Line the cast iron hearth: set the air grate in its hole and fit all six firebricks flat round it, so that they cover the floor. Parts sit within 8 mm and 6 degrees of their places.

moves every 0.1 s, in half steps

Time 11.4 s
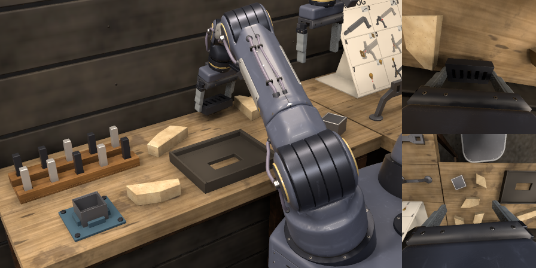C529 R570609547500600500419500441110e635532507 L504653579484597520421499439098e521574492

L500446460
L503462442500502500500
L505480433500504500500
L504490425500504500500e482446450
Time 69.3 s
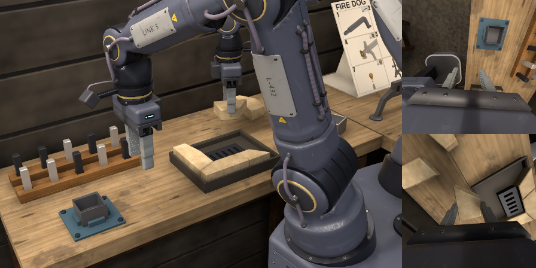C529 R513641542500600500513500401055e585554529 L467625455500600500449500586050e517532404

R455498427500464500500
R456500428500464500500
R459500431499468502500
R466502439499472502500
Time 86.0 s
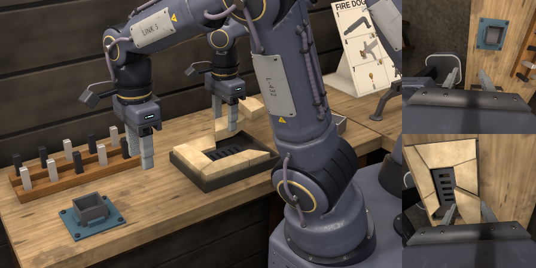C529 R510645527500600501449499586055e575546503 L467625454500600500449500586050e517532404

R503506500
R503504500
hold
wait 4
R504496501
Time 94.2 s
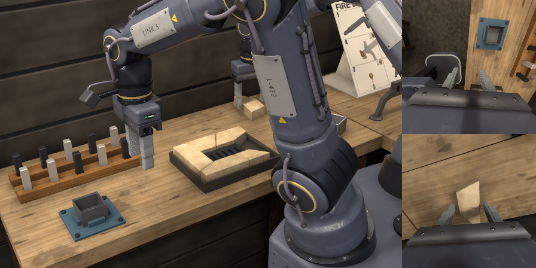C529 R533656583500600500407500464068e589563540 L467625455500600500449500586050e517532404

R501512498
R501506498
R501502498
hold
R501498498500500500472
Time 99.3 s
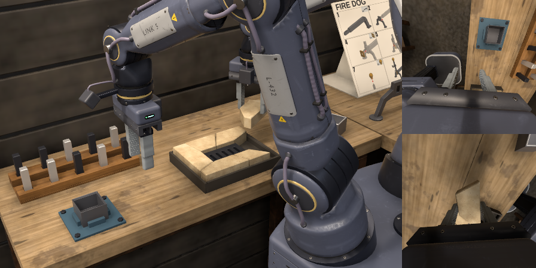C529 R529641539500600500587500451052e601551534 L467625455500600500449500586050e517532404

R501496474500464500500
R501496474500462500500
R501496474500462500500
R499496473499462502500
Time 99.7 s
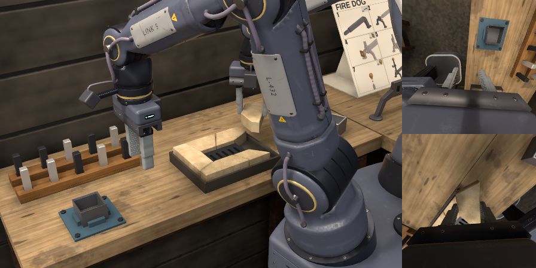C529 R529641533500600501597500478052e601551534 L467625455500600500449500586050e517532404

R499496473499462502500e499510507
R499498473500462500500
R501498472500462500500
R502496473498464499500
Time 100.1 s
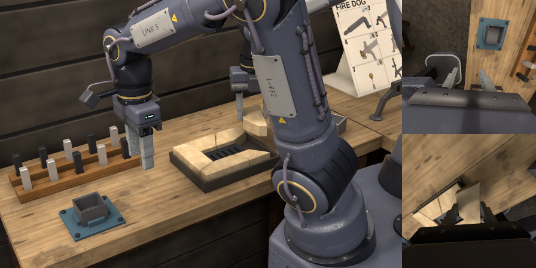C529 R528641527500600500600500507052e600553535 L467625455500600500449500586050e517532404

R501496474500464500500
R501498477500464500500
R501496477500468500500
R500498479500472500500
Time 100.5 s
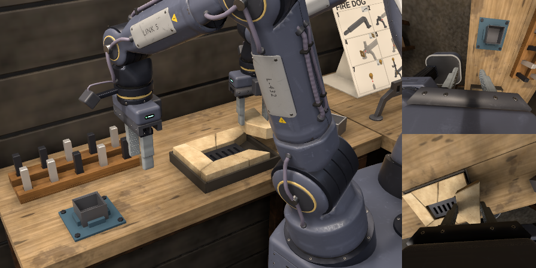C529 R528641522500600500595499532052e599553536 L467625455500600500449500586050e517532404

R498500480500474500500
R500504484500478500500
R502506486500482500500
R502508489499486502500
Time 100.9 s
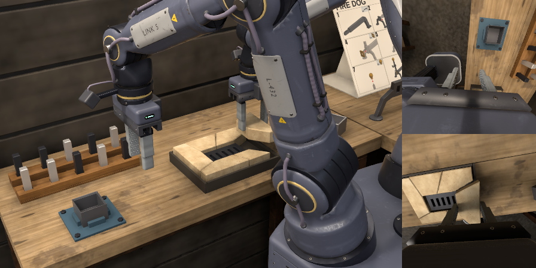C529 R527643519500600500588499547052e598554536 L467625455500600500449500586050e517532404

R501510490500490500500
R501510496500494500500
R501508498500496500500
R503506500
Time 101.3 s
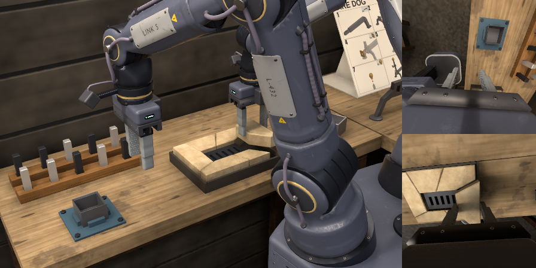C529 R527645518501600500586499551052e597555537 L467625455500600500449500586050e517532404

hold
hold
R503498500
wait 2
R503498497
R503500497
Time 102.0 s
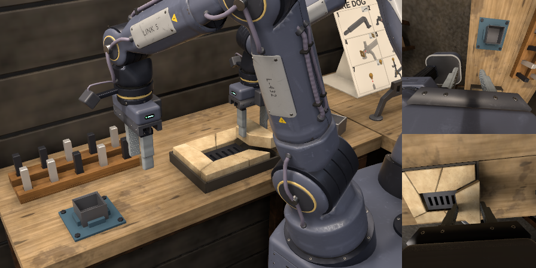C529 R527646518500600500586500551052e597556537 L467625455500600500449500586050e517532404

R503504497
R503508497
R501510498
R501510498
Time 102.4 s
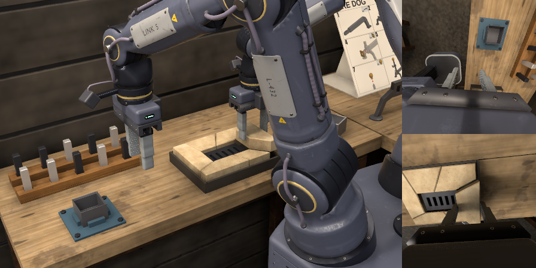C529 R527648518501600500586499551052e596556537 L467625455500600500449500586050e517532404

R501508498
R503508497
R501506498
R501502498
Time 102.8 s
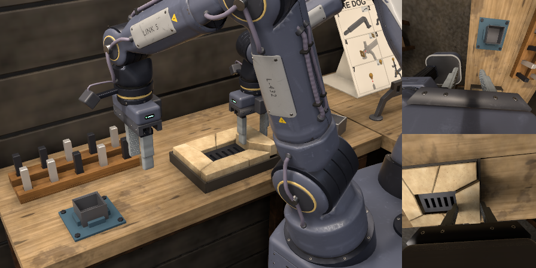C529 R527651518501600500586499551052e595557538 L467625455500600500449500586050e517532404

hold
hold
hold
R503500500
R503502500
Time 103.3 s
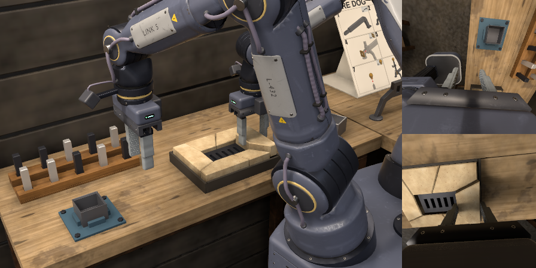C529 R527651517501600500586499551052e594558538 L467625455500600500449500586050e517532404

R503506500
R502508501
R502508501
R500508500
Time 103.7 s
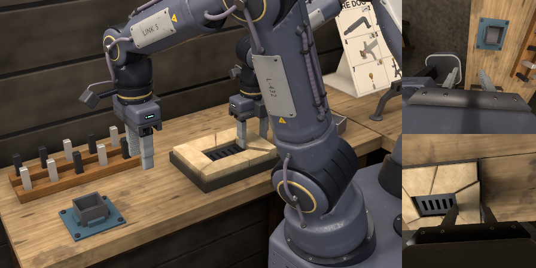C529 R527653518501600500586500551052e594558538 L467625455500600500449500586050e517532404

R501506498
R503504500
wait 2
R501498498
R501500498
hold
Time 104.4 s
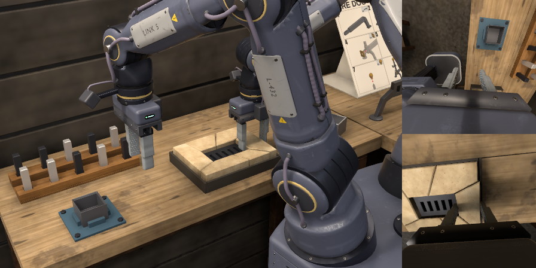C529 R527655518500600500586500551052e593559538 L467625455500600500449500586050e517532404

R501502498500500500514
R501502498500500500510
hold
hold
hold
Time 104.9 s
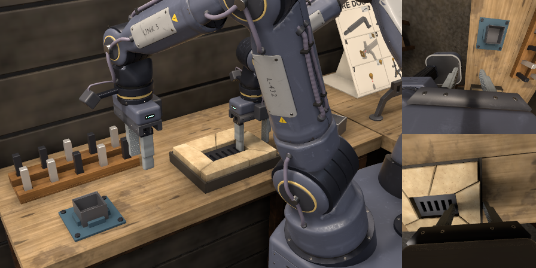C529 R527655518500600500586500551066e593559538 L467625455500600500449500586050e517532404

hold
hold
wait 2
R503490500
R504476498
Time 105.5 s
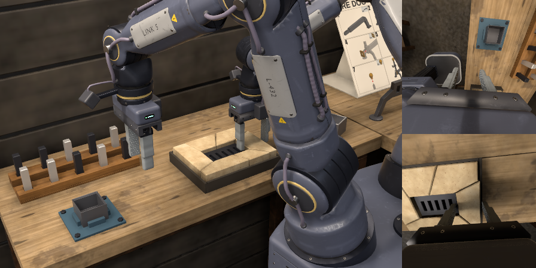C529 R527653518500600500586500551062e593559538 L467625455500600500449500586050e517532404

R503456500
R503444500
R506442502
R513444506500500500505 L503498500500500500507
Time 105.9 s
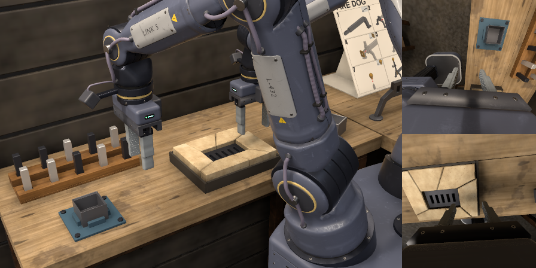C529 R528642518500600500586500551062e597554536 L467625455500600500449500586050e517532404

R528454516
R544464522500500500517 L503498500500500500521
R558470531e562482501
R565468535500500500514 L501498498500500500538
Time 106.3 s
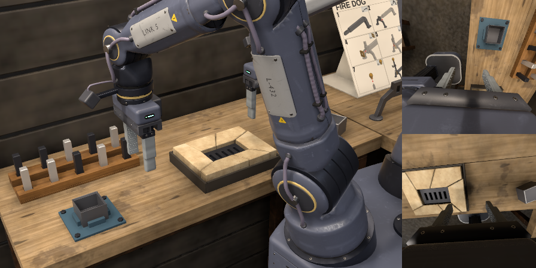C529 R538634524500600500586500551086e609550535 L467625455500600500449500586073e517532404

R568468537
R565470535500500500512 L501500498500500500524
R565470538
R564470536500500500505 L503498500499500502507
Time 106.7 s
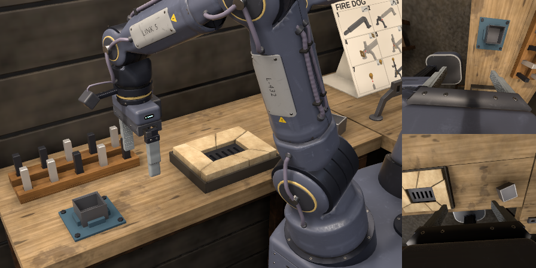C529 R552627532499600500586500551110e625544531 L467625455500600500449500586110e517532404

R562470535
R562470532
R556476530
R549484526
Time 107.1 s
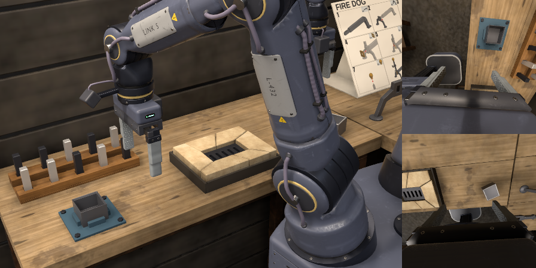C529 R564622539499600500586501551110e637540523 L467625455500600500449500586110e517532404

R536488520
R522492511
R510496503
hold
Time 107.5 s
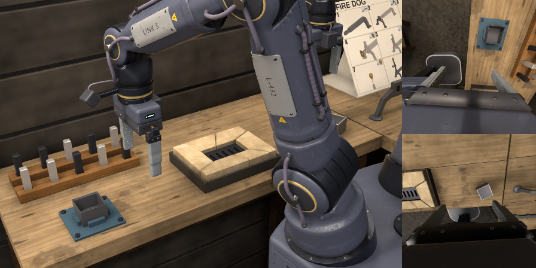C529 R568621541500600500586500551110e640539519 L467625455500600500449500586110e517532404

hold
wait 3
R498500499
hold
hold
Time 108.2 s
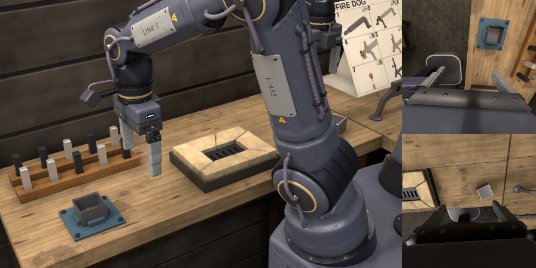C529 R568621541500600500586500551110e640539519 L467625455500600500449500586110e517532404

hold
hold
hold
hold
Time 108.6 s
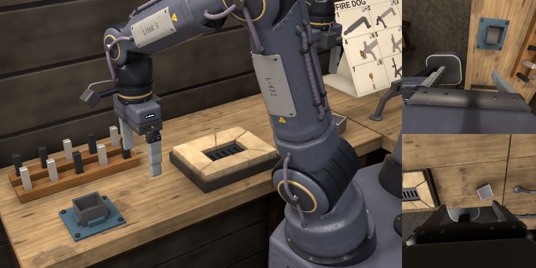C529 R568621541500600500586500551110e640539519 L467625455500600500449500586110e517532404

hold
hold
hold
hold
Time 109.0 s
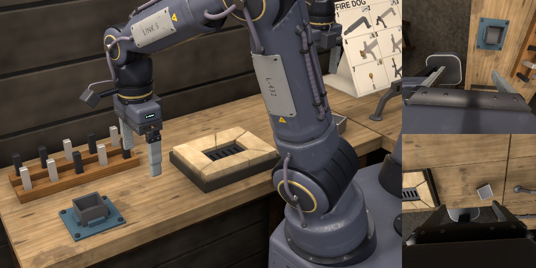C529 R568621541500600500586500551110e640539519 L467625455500600500449500586110e517532404

done
